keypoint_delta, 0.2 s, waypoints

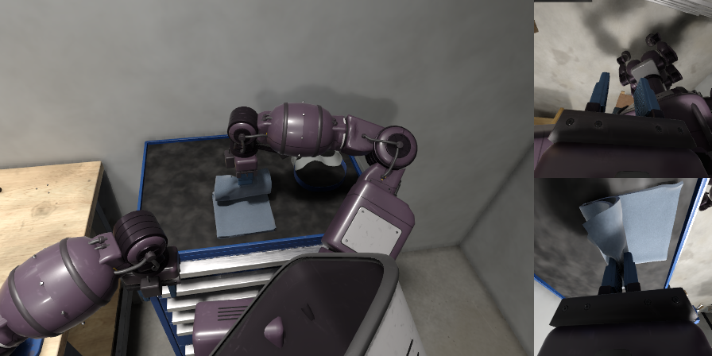R -41 692 666, 0 100 -2, 20 -1 -98, 8. L -194 667 337, -1 100 0, 98 1 18, 40. Camera 805, 2 72 69, 100 -3 0

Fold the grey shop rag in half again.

R493487543498499495496499504 L500500499500500502500500502
